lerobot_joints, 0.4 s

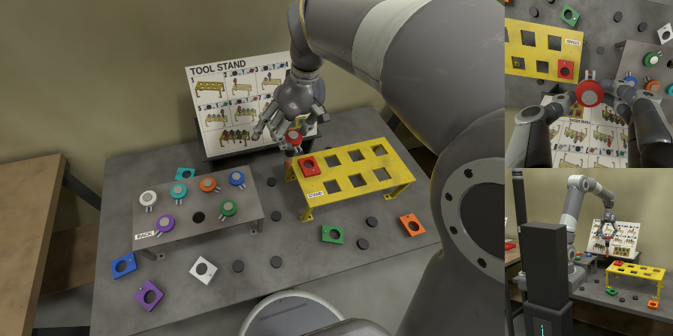R joints 6 19 -1 92 -24 83 -126, 600 -66 357, 0 0 -100, -9 100 0, 44, tips 0 -34 176, 30 26 177, 0 34 178, -30 95 176. Torso joints 756. Base. Camera 222 151 839, 52 -14 -84, -27 -96 0
{"j1.pos": 6.0, "j2.pos": 18.9, "j3.pos": -1.0, "j4.pos": 91.7, "j5.pos": -23.6, "j6.pos": 82.5, "j7.pos": -126.1, "grip.pos": 29, "thumb_x.pos": 0.0, "thumb_y.pos": -33.7, "thumb_z.pos": 175.5, "index_x.pos": 30.3, "index_y.pos": 25.9, "index_z.pos": 176.6, "middle_x.pos": 0.0, "middle_y.pos": 33.6, "middle_z.pos": 178.5, "ring_x.pos": -30.3, "ring_y.pos": 95.1, "ring_z.pos": 176.4, "t1.pos": 755.8, "forward.pos": 0.0, "left.pos": 0.0, "turn_left.pos": 0.0}

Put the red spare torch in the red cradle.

{"j1.pos": 10.0, "j2.pos": 22.8, "j3.pos": -5.3, "j4.pos": 86.6, "j5.pos": -22.1, "j6.pos": 83.6, "j7.pos": -128.9, "grip.pos": 19, "thumb_x.pos": 0.0, "thumb_y.pos": -18.5, "thumb_z.pos": 171.6, "index_x.pos": 30.3, "index_y.pos": 19.1, "index_z.pos": 174.8, "middle_x.pos": 0.0, "middle_y.pos": 17.3, "middle_z.pos": 174.3, "ring_x.pos": -30.3, "ring_y.pos": 95.0, "ring_z.pos": 176.5, "t1.pos": 755.7, "forward.pos": 0.0, "left.pos": 0.0, "turn_left.pos": 0.0}
